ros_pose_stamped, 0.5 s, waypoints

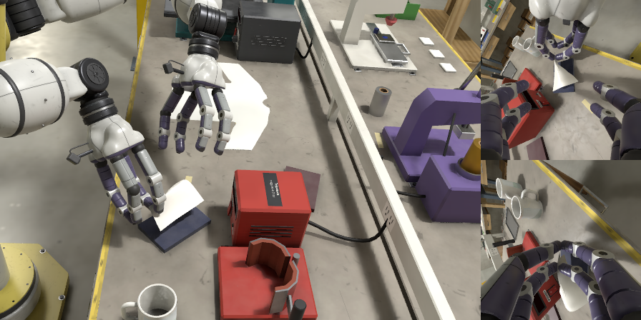R 743 101 980, 65 -14 -75, -74 15 -66, 0, tips 30 -8 235, 29 11 235, -29 6 232, -29 -16 238. L 722 309 1047, 33 -61 -72, -83 18 -53, 149, tips 30 87 235, 29 -87 235, -29 -87 234, -29 88 235. Camera 1296 -501 1842, -35 68 -64, 83 54 12
right_pose: {position: {x: 0.7430, y: 0.1009, z: 0.9798}, orientation: {x: -0.589, y: 0.727, z: -0.274, w: 0.222}}
right_gripper: {position: 0.0000}
right_thumb: {thumb_x: 0.0295, thumb_y: -0.0082, thumb_z: 0.2345}
right_index: {index_x: 0.0295, index_y: 0.0105, index_z: 0.2349}
right_middle: {middle_x: -0.0295, middle_y: 0.0064, middle_z: 0.2323}
right_ring: {ring_x: -0.0295, ring_y: -0.0164, ring_z: 0.2375}
left_pose: {position: {x: 0.7224, y: 0.3094, z: 1.0475}, orientation: {x: 0.523, y: -0.766, z: 0.372, w: 0.036}}
left_gripper: {position: 0.1489}
left_thumb: {thumb_x: 0.0296, thumb_y: 0.0873, thumb_z: 0.2349}
left_index: {index_x: 0.0295, index_y: -0.0872, index_z: 0.2350}
left_middle: {middle_x: -0.0295, middle_y: -0.0872, middle_z: 0.2344}
left_ring: {ring_x: -0.0295, ring_y: 0.0877, ring_z: 0.2348}

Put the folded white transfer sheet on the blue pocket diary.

right_pose: {position: {x: 0.7453, y: 0.0988, z: 1.0131}, orientation: {x: -0.592, y: 0.729, z: -0.267, w: 0.216}}
right_thumb: {thumb_x: 0.0295, thumb_y: 0.0161, thumb_z: 0.2220}
right_index: {index_x: 0.0295, index_y: -0.0255, index_z: 0.2153}
right_middle: {middle_x: -0.0295, middle_y: -0.0253, middle_z: 0.2155}
right_ring: {ring_x: -0.0295, ring_y: 0.0251, ring_z: 0.2151}
left_pose: {position: {x: 0.7426, y: 0.2583, z: 1.0641}, orientation: {x: 0.490, y: -0.761, z: 0.413, w: 0.101}}
left_gripper: {position: 0.1492}
left_thumb: {thumb_x: 0.0296, thumb_y: 0.0872, thumb_z: 0.2347}
left_index: {index_x: 0.0295, index_y: -0.0877, index_z: 0.2349}
left_middle: {middle_x: -0.0295, middle_y: -0.0873, middle_z: 0.2347}
left_ring: {ring_x: -0.0295, ring_y: 0.0881, ring_z: 0.2347}
